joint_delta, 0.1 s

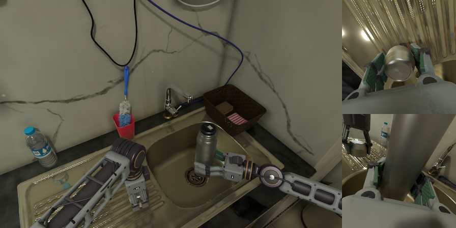R joints 62 5 -86 81 -70 8 -49, 516 350 92, 14 98 -15, 99 -14 1, 64. L joints 86 110 -94 122 88 -83 -41, 348 543 48, -1 -1 -100, 80 59 -1, 65. Torso joints 306. Camera 56 362 737, 71 17 -69, 24 -97 1

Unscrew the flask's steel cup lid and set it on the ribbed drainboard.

R501501499501500499501487 L482495483497485533438487
